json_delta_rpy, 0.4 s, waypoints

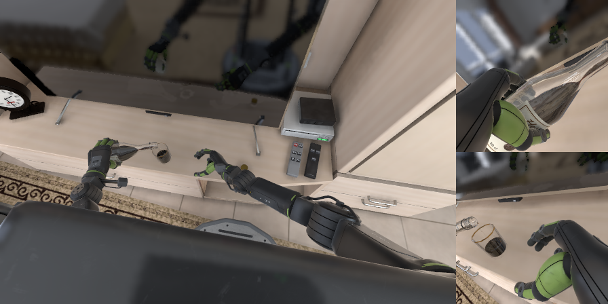R 399 187 74, -15 83 -55, 98 17 0, 61, tips 15 9 125, 24 85 126, 6 85 125, -10 40 66, -21 39 60. L 387 505 94, 56 12 -82, -77 -27 -57, 56, tips 17 -11 124, 20 -83 125, 3 -82 126, -13 -83 122, -28 -89 109. Camera 84 14 810, 47 8 -88, 17 -98 0

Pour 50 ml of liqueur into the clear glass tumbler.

{"right": {"position": {"x": -0.1, "y": 0.0, "z": 0.1}, "grip": 0.64, "thumb": {"thumb_x": 0.2, "thumb_y": -0.6, "thumb_z": -0.1}, "index": {"index_x": 0.0, "index_y": 0.2, "index_z": 0.0}, "middle": {"middle_x": 0.0, "middle_y": 0.2, "middle_z": 0.0}, "ring": {"ring_x": 0.0, "ring_y": 0.1, "ring_z": -0.4}, "little": {"little_x": 0.7, "little_y": -0.2, "little_z": -0.4}}, "left": {"position": {"x": -0.6, "y": 0.2, "z": -7.7}, "rotation": {"roll": -2.8, "pitch": -0.5, "yaw": -0.1}, "grip": 0.43, "thumb": {"thumb_x": 3.9, "thumb_y": -57.1, "thumb_z": -23.1}, "index": {"index_x": -0.3, "index_y": 34.0, "index_z": -7.9}, "middle": {"middle_x": 1.0, "middle_y": 19.2, "middle_z": -4.5}, "ring": {"ring_x": 1.1, "ring_y": 6.6, "ring_z": -1.4}, "little": {"little_x": 0.2, "little_y": 0.7, "little_z": 0.5}}}
